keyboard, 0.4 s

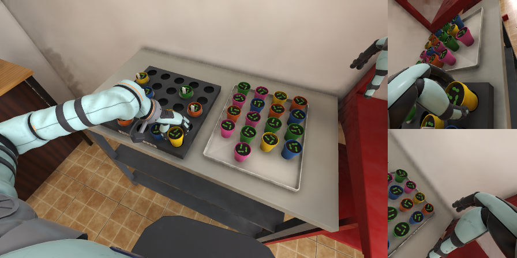R 358 262 317, 0 100 0, 26 0 97, 81, tips 13 -10 103, 18 89 104, 3 89 105. L -67 472 317, 0 100 0, -94 0 -34, 44, tips 13 -11 104, 18 -67 105, 3 -67 105. Base. Head 15 50. Camera 550, -2 81 58, 100 2 0

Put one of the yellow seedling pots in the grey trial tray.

L> f16 x15
